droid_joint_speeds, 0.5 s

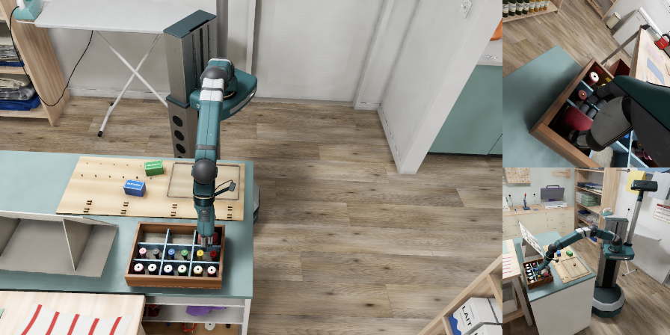R joints 59 57 52 42 0, 455 -621 64, -7 12 -99, 51 -85 -14, 33, tips 16 22 124, 21 70 125, 4 70 125. Torso joints 588. Base. Camera 888 -1149 1133, -33 59 -73, 84 54 6

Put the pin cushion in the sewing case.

[0.00, 0.00, 0.01, -0.01, 0.00, 0.80, -0.003, -0.003, 0.002, 0.000, 0.000, 0.000, 0.000, 0.001, 0.002, 0.000, 0.000, 0.000, 0.000]
